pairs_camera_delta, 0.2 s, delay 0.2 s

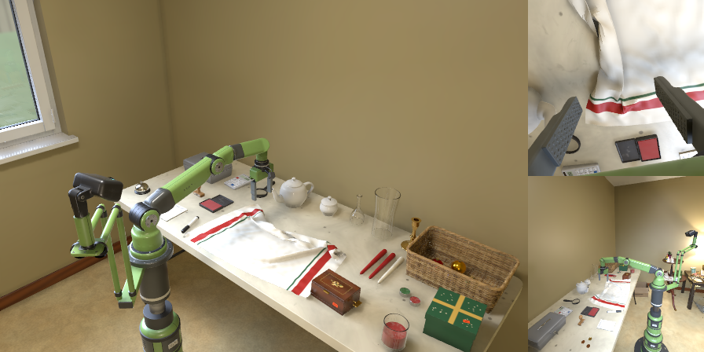R -9 81 1970, 0 89 46, -68 34 -65, 90. Camera 1153, 0 -89 -45

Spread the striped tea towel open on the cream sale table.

position x=+34 y=+86 z=+39 rotation rx=+4.8 ry=+9.8 rz=+0.5 grip=-47
